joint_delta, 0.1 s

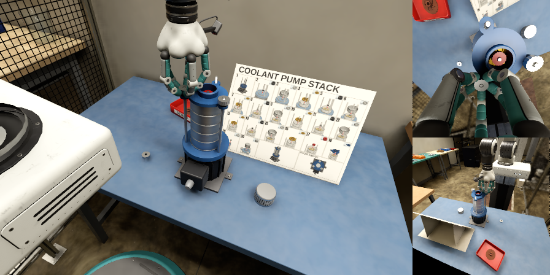R joints 7 8 134 0 38 156, 425 -42 310, 0 0 -100, -95 -30 0, 22, tips 0 -19 146, 18 -6 146, 11 16 146, -11 15 146, -18 -5 146. Torso joints 804. Base. Camera 34 -304 584, 66 33 -68, 48 -88 3

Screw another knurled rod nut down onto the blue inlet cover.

R500501500500499610487t500499500i501500500m500501500r500500501l500499500 B500500500
